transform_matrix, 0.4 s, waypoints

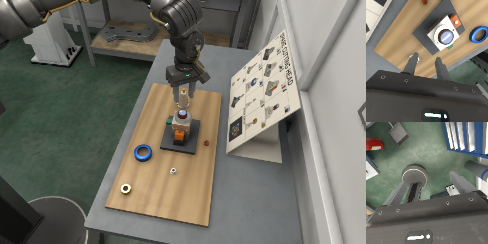R 453 -358 307, 0 0 -100, 0 -100 0, 110. L 549 475 145, 0 0 -100, -70 -72 0, 44. Camera 741 -115 719, -20 63 -75, 94 35 5
right matrix: 1.000 -0.001 0.000 0.453 -0.001 -1.000 0.000 -0.358 0.000 0.000 -1.000 0.307; gripper: 0.110
left matrix: 0.718 -0.696 0.002 0.549 -0.696 -0.718 -0.002 0.475 0.003 0.000 -1.000 0.145; gripper: 0.044

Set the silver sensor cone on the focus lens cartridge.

right matrix: 1.000 -0.001 0.000 0.453 -0.001 -1.000 -0.001 -0.358 0.000 0.001 -1.000 0.307
left matrix: 1.000 -0.008 0.004 0.525 -0.008 -1.000 -0.002 0.549 0.004 0.002 -1.000 0.110; gripper: 0.096
